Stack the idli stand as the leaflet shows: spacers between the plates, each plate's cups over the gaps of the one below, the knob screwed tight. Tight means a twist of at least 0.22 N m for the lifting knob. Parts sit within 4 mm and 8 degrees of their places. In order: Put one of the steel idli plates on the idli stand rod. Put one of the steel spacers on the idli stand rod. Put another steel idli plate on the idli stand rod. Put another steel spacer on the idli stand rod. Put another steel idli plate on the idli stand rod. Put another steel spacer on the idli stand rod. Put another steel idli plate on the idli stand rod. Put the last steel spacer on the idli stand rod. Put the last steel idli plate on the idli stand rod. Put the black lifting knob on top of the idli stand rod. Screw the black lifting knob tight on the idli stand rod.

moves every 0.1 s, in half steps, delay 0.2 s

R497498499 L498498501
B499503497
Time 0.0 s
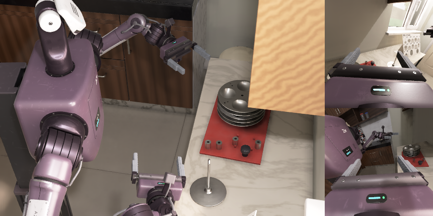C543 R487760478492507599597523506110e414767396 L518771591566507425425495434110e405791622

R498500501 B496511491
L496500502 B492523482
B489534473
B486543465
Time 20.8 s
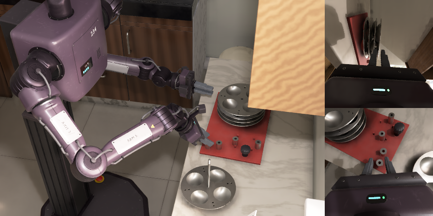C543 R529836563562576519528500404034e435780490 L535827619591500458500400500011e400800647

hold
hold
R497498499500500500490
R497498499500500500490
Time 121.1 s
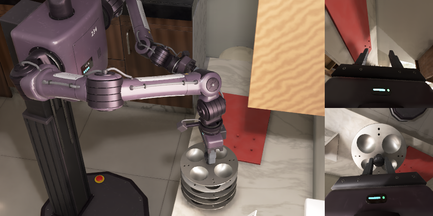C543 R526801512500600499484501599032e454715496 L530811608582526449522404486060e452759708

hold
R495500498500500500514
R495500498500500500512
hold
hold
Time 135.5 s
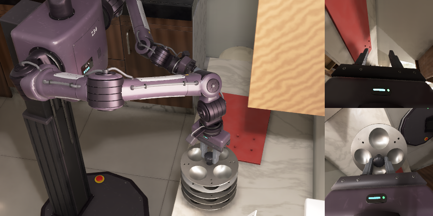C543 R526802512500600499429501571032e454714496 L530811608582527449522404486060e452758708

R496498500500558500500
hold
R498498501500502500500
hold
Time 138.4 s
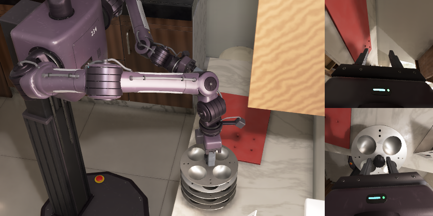C543 R526802513500600501522501402043e454709499 L530811608582526449522404486060e452759708

R496498500500392500500e502502504
R497498499500392500500e503506503
R497498499500392500500
R497500499500392500500
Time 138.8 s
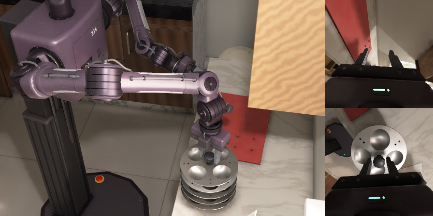C543 R525802513500600500586500450043e454709499 L530811608582526449522404486060e452759708

R496498500500396500500
R496498500500406500500
R498498501500416500500e501474528
R497498499500436500500
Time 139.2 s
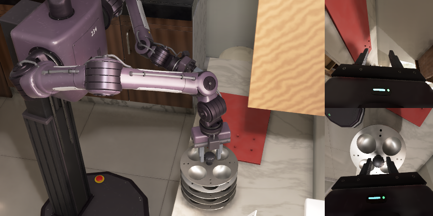C543 R526802513500600500598500519043e454706501 L530811608582526449522404486060e452759708

R497498497500468500500
hold
hold
R497498499502502499460
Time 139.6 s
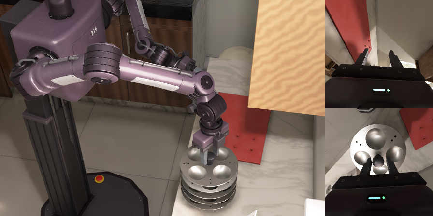C543 R525802512499600500573501568043e454700507 L530811608582526449522404486060e452759708

R497498499502500499460
R496498500500500500460
hold
R498498501499500498461
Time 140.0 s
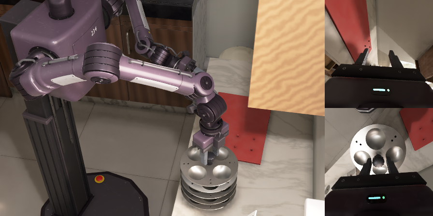C543 R526802512499600500573500569043e453700507 L530811608582526449522404486060e452759708

hold
R498498501500520500500
R498498501500564500500
R498500501500596500500
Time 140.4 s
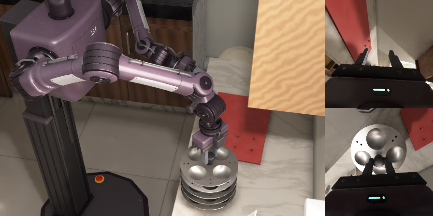C543 R525802512500600500573500569032e453700507 L530811608582526449522404486060e452759708

R498500501502606499500e505540472
R497500499501608497500e507550465
R497500499502608499500
R499500498502610499500
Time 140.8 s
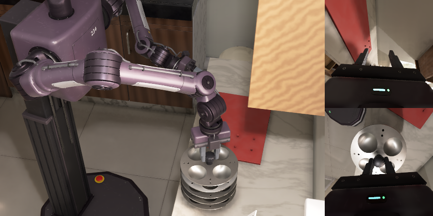C543 R525802513499600500599501514032e454704503 L530811608582526449522404486060e452758708

R499500498500610500500
R499498498500608500500
R497498499501608497500e507520495
R497498499501608497500e501506497
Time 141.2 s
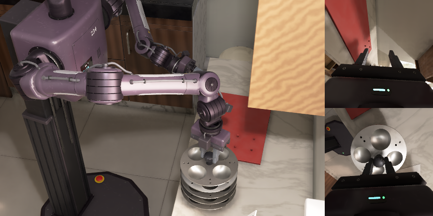C543 R525802513500600500577501436032e455712498 L530811608582526449522404486060e452758708

R497498499500608500500
R497498499500608500500e501504502
R497498497500608500500e502500504
R497498499500606500500e502500506
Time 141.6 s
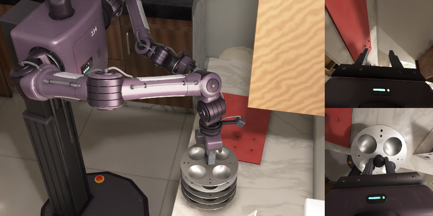C543 R526802513500600500505500400032e455715496 L530811608582526449522404486060e452759708

R497498499500608500500e501504502
R497498499500608500500e501504502
R497498499500608500500e502500506
R497498499500608500500e505502507
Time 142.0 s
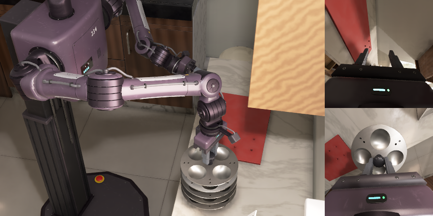C543 R526802513500600500430500428032e455715496 L530811608582526449522404486060e452759708

R497498499500608500500e504504505
R497498499500608500500e502500504
R497498499500608500500e502500504
R497498499500608500500e503506503
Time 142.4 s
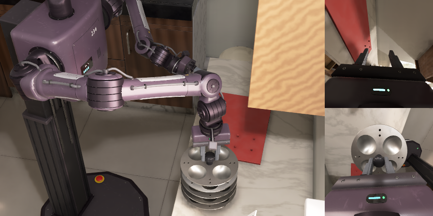C543 R526802512500600500400500502032e455715496 L530811608582526449522404486060e452758708

R497500499500608500500e501504502
R497500499500608500500e502500506
R497500499500606500500e504504505
R497498499500586500500
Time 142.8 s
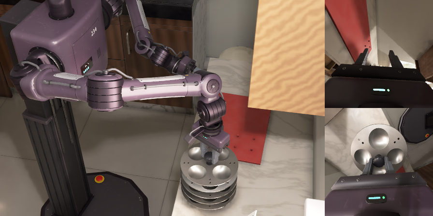C543 R526803512500600500434500575032e455715496 L530811608582526449522404486060e452759708

R497498499500544500500
hold
hold
R497498497500500500514
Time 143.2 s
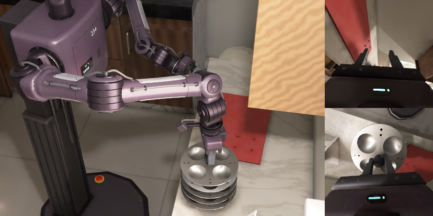C543 R526803512500600500487500599032e455716496 L530811608582526449522404486060e452759708

R497498497500500500511
hold
hold
R497500499500494500500
R496500502500458500500e502490510
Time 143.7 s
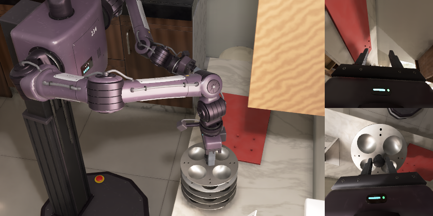C543 R526802512500600500488500599045e455716496 L530811608582526449522404486060e452758708

R496498502500416500500
R496498502499398498500
R496500500499394498500e500476515
R495500498500392500500
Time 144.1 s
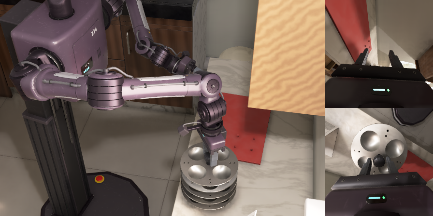C543 R526803512500600500457500590043e455714497 L530811608582526449522404486060e452758708

R497498499500392500500e503490512
R497498499500392500500e504504505
R497498499500394500500e502508499
R497498499500394500500e503506501
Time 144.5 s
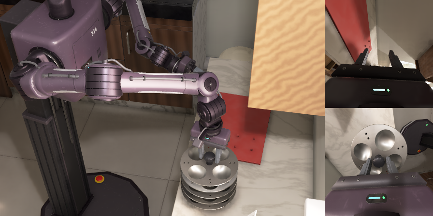C543 R526803512500600499408500540043e454709499 L530811608582526449522404486060e452758708

R495498498500392500500
R496498500500392500500e502500504
R497498499499392498500e503504501
R497500499500392500500e502502504
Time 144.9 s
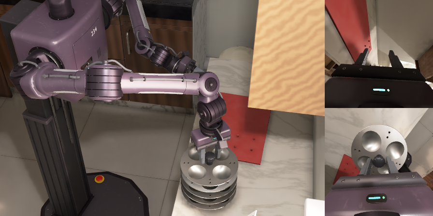C543 R526803512500600500413500451043e454709499 L530811608582526449522404486060e452758708

R497498497500392500500e502500506
R496498500500394500500e503504503
R496498500500394500500e503504501
R497500499500392500500e503506503
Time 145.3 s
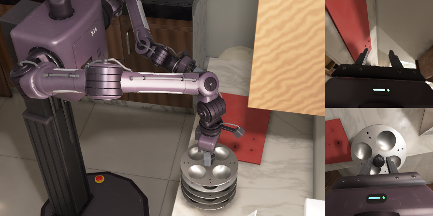C543 R526803513500600500477500403043e454709499 L530811608582526449522404486060e452759708

R499500498500392500500e503506503
R497500499500392500500e503506503
R497498499500392500500e500504500
R497498499500392500500e503504503
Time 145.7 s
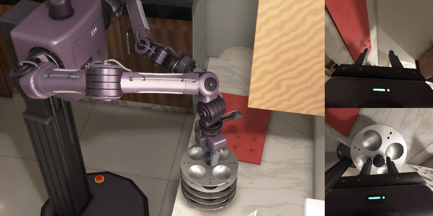C543 R526803513500600500556500417043e454709499 L530811608582526449522404486060e452759708

R497498499500392500500
R496500500500392500500e501488513
R496498500500394500500
R496498500500404500500
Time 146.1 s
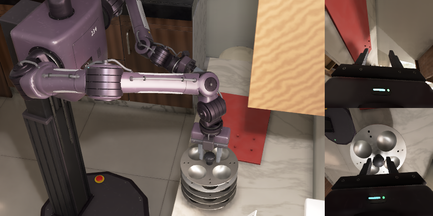C543 R526803513500600500599500485043e454709500 L530811608582526449522404486060e452758708

R498498501500416500500e501474528
R498498501500430500500e501462543
R497498497500460500500
hold
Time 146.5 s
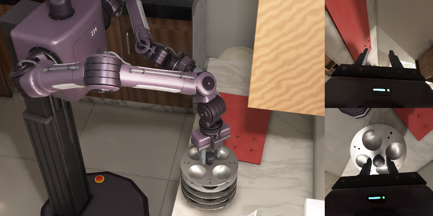C543 R526803513500600500583500555043e454704503 L530811608582526449522404486060e452758708

hold
R497498499500502500460
R497498499500502500460
R496498502500500500460
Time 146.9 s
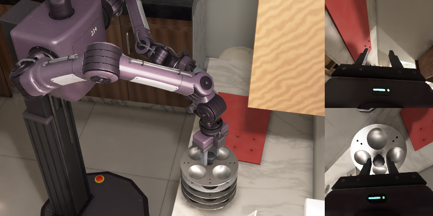C543 R525803512499600500572501569043e453700507 L530811608582526449522404486060e452759708

R496498500500500500460
hold
hold
hold
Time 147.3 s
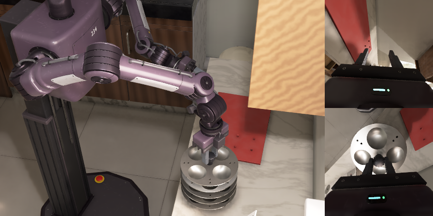C543 R526803512499600500572501569032e453700507 L530811608582526449522404486060e452758708

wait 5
R496500500502512499500
R496506500502546499500
R496512502502578499500
R496516502502590499500
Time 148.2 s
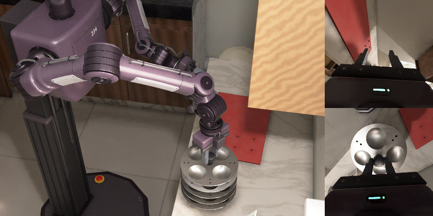C543 R525803512499600500578501562032e453700507 L530811608582526449522404486060e452758708

R498518501502592499500
R498518501501592497500
R498516501501590497500
R498516501502578499500
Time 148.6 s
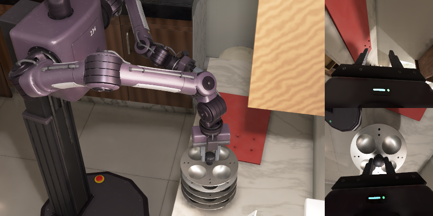C543 R525803513499600500600501500032e454705503 L530810608582526449522404486060e452759708

R498516501501566497500
R498516501499560498500
R498516501500560500500
R498516501501560497500
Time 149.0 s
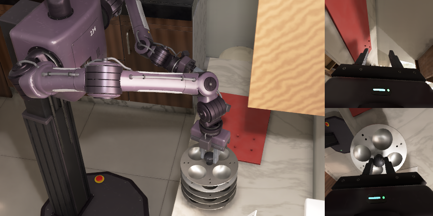C543 R525803513500600501584501446032e455709500 L530811608582526449522404486060e452759708

R498516501499558498500
R500516500500558500500
R500516500500558500500
R500516500500558500500
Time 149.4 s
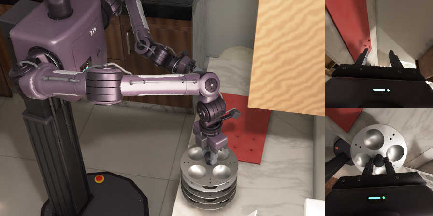C543 R525803513500600501557500418032e455712498 L530811608582526449522404486060e452759708

R499516498500560500500
R499516498500560500500
R499516498500560500500
R499516498500558500500
